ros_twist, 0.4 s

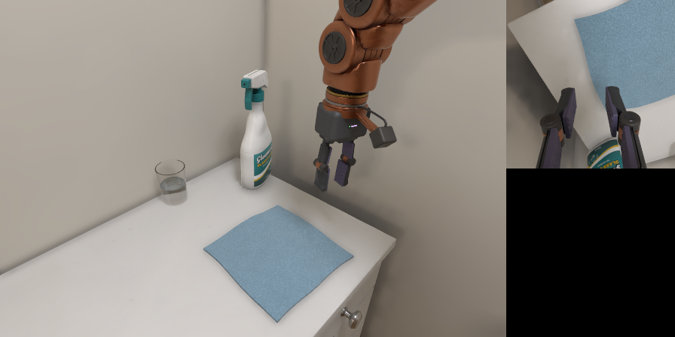R 525 248 998, -4 4 -100, -41 91 5, 31. Camera 42 389 1326, 84 0 -54, -1 -100 -1

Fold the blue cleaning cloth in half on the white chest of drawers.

twist: {linear: {x: 0.045, y: 0.037, z: -0.184}, angular: {x: 0.08, y: 0.02, z: 0.58}}
gripper: {position: 0.025}
